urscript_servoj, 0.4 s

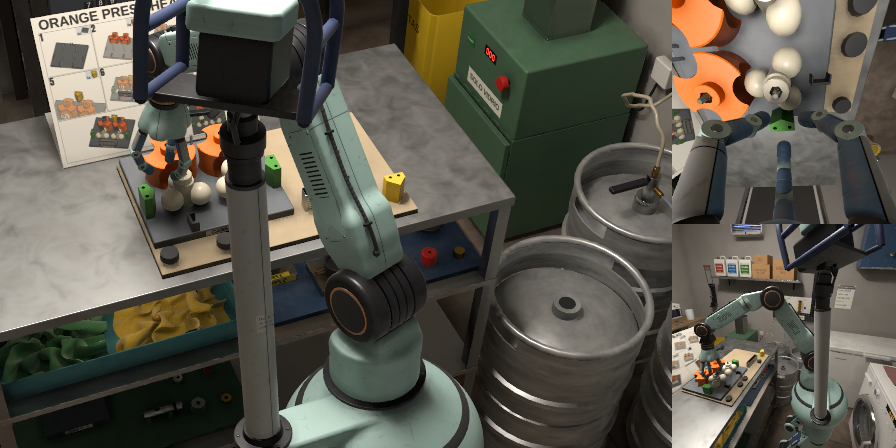R joints -20 23 92 1 56 -126, 485 190 138, 2 7 -100, -82 57 2, 38, tips 0 -26 147, 23 14 147, -23 14 146. Torso joints 279. Base. Camera -1016 544 1444, 66 -31 -69, -39 -92 4
servoj([-0.3463, 0.3994, 1.6026, 0.0129, 0.9755, -2.2018])
rq_move(188)
set_thumb([0.000, -0.026, 0.147])
set_index([0.023, 0.014, 0.147])
set_middle([-0.023, 0.014, 0.146])
set_torso([0.279])
set_base([0.000, 0.000, 0.0000])

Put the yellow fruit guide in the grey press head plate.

servoj([-0.1783, 0.2862, 1.7728, 0.0292, 0.9274, -2.0539])
rq_move(187)
set_thumb([0.000, -0.027, 0.147])
set_middle([-0.023, 0.013, 0.146])
